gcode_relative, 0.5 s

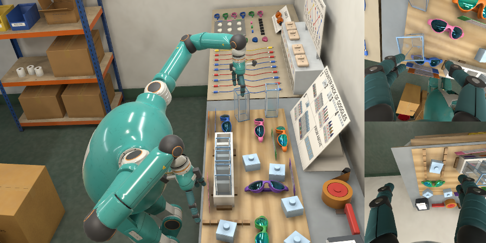R 298 -386 268, 25 0 -97, 0 100 0, 126, tips 0 -75 146, 12 74 147, -12 74 147. L 446 342 214, 1 -1 -100, 23 -97 1, 81, tips 0 49 145, 12 -48 147, -12 -48 147. Base. Camera 421 -1213 1220, -13 79 -60, 99 9 -11

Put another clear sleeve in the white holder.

T2 G91 G1 X7.9 Y33.1 Z-1.6 A0.0 B0.1 C3.5 S81.2
